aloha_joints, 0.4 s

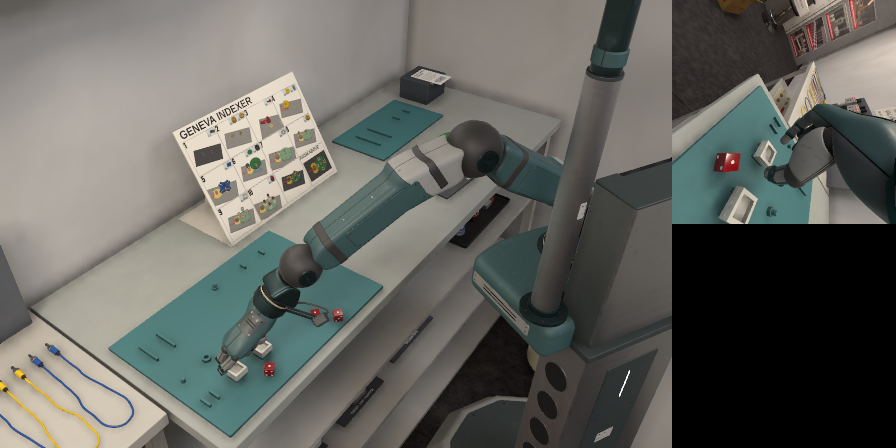R joints -86 48 75 14 -36, 117 727 53, 37 16 -91, -41 91 0, 25, tips 15 19 124, 15 75 125, 6 43 75. Torso joints 592. Base. Camera -681 885 960, 73 -33 -60, -42 -91 -1
[-1.503, 0.846, 1.303, 0.243, -0.634, 0.26, 0.015, 0.019, 0.124, 0.015, 0.075, 0.125, 0.006, 0.043, 0.075, 0.592, 0.000, 0.000, 0.000]

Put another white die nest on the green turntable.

[-1.504, 0.851, 1.302, 0.238, -0.633, 0.27, 0.015, 0.019, 0.124, 0.015, 0.075, 0.125, 0.006, 0.043, 0.074, 0.592, 0.000, 0.000, 0.000]
